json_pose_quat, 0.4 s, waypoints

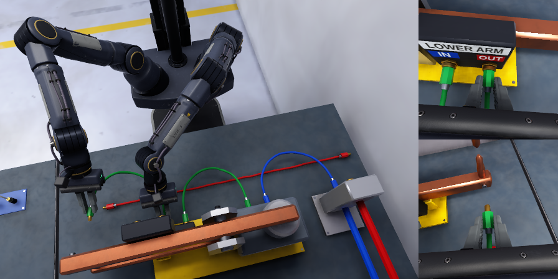R 622 -364 176, 67 -9 -74, -14 -99 0, 16. L 684 -162 77, 65 -1 -76, -2 -100 0, 16. Base. Camera 859 -45 1005, -41 9 -91, 22 97 -1
{"right": {"position": [0.622, -0.364, 0.176], "rotation": [0.025, 0.930, -0.068, 0.361], "gripper": 0.016}, "left": {"position": [0.684, -0.162, 0.077], "rotation": [0.005, 0.938, -0.007, 0.347], "gripper": 0.016}, "base": [0.000, 0.000, 0.000]}

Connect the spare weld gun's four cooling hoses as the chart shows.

{"right": {"rotation": [0.024, 0.930, -0.067, 0.360], "gripper": 0.000}, "left": {"position": [0.684, -0.162, 0.076], "rotation": [0.003, 0.939, -0.007, 0.343], "gripper": 0.028}}
